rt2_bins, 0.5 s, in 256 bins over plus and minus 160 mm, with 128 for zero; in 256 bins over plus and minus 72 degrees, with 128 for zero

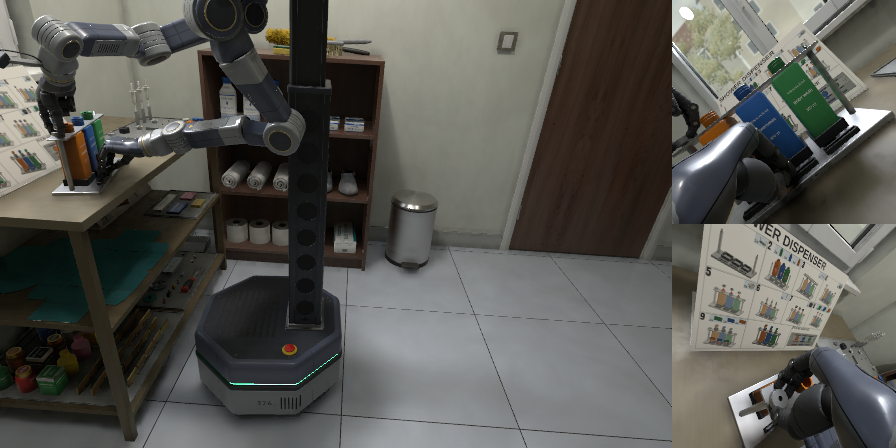R 479 172 927, 0 0 -100, 70 -71 0, 17, tips 13 30 124, 24 63 125, 5 61 125, -10 43 56, -22 42 51. L 438 51 790, 58 -2 -82, -82 2 -58, 0, tips 12 -48 122, 21 -50 125, 4 -52 126, -12 -46 121, -28 -49 110. Base. Camera -144 1173 1199, -5 -89 -45, -100 3 5

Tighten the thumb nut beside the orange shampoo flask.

0 129 129 128 128 128 179 194 123 109 133 129 138 130 128 136 130 128 128 128 128 128 128 128 128 128 128 128 128 255 128 128 128 128 128 128 128 128 128 128 128 128 128 128 128 128 128 128
